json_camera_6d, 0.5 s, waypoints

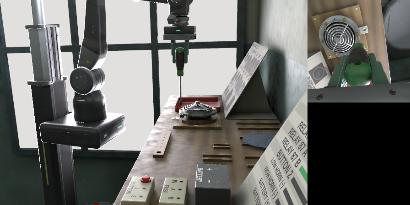R 96 -155 1249, 3 97 23, -96 -4 29, 31. Base. Camera 378, -4 -97 -23
{"arm": {"position": [0.096, -0.155, 1.249], "rotation": [-0.294, 0.233, -0.927, -0.955, -0.040, 0.293], "gripper": 0.031}, "base": [0.000, 0.000, 0.000]}

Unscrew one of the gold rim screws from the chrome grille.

{"arm": {"position": [0.095, -0.158, 1.247], "rotation": [-0.982, 0.077, -0.171, -0.184, -0.224, 0.957], "gripper": 0.021}, "base": [0.000, 0.000, 0.000]}
